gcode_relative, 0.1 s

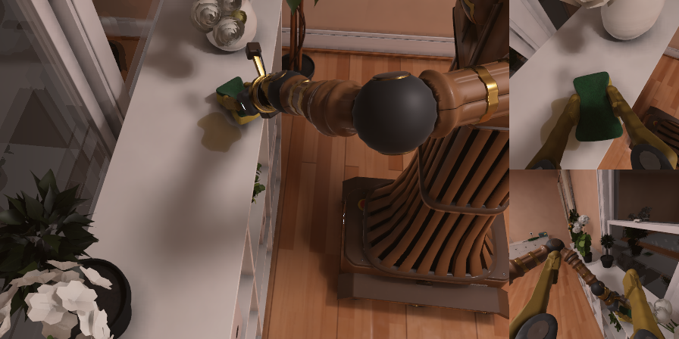R 385 21 746, 41 91 -7, 84 -41 -36, 100. L 568 103 338, 52 -50 -70, -69 -72 0, 39. Camera 416 760 1141, 10 -51 -85, -99 -13 -4

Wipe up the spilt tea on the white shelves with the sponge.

T2 G91 G1 X0.0 Y0.0 Z0.0 A0.0 B0.0 C0.0 S37.2
